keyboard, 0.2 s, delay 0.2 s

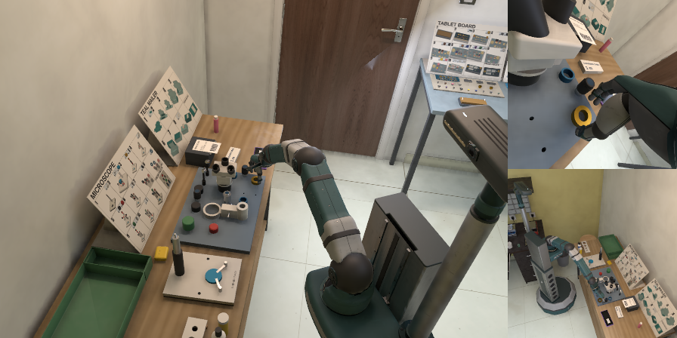R 57 1265 1396, 0 100 1, -31 0 95, 58, tips 15 10 124, 24 84 125, 6 83 125. Base. Camera 1321, 2 66 75, 100 -4 0

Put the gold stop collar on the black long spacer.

> f4 s1
